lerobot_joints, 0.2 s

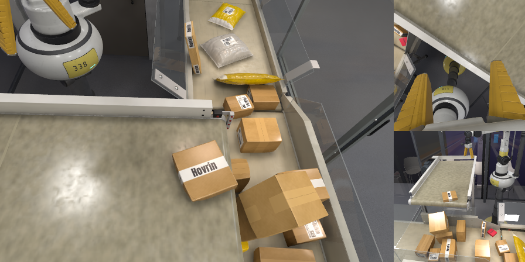R joints 23 1 93 0 90 -23, 448 -178 780, 0 0 -100, 0 -100 0, 111. Torso joints 536. Camera 985 -318 1171, -30 45 -84, 73 67 10
{"j1.pos": 22.9, "j2.pos": 1.3, "j3.pos": 92.8, "j4.pos": 0.0, "j5.pos": 90.0, "j6.pos": -22.9, "grip.pos": 100, "t1.pos": 535.7}

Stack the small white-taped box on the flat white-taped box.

{"j1.pos": 20.5, "j2.pos": -0.3, "j3.pos": 92.7, "j4.pos": 0.2, "j5.pos": 89.6, "j6.pos": -21.5, "grip.pos": 100, "t1.pos": 535.7}
